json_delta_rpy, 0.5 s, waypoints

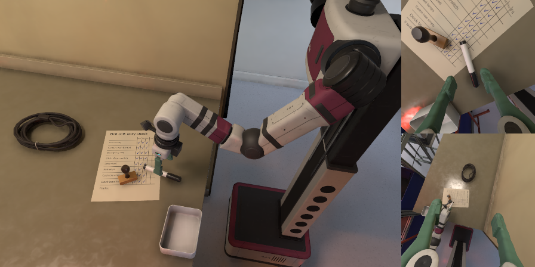R 513 60 638, 50 10 -86, 4 -99 -9, 100. L 503 246 82, 12 -2 -99, -26 -97 -1, 50. Camera 346 746 812, 6 -66 -75, -99 -16 6

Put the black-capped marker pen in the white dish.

{"right": {"position": {"x": 0.1, "y": -0.3, "z": -0.1}, "rotation": {"roll": 0.0, "pitch": 0.1, "yaw": 0.0}}, "left": {"position": {"x": 8.1, "y": -7.1, "z": -39.8}, "rotation": {"roll": -0.4, "pitch": 1.2, "yaw": 3.8}}}
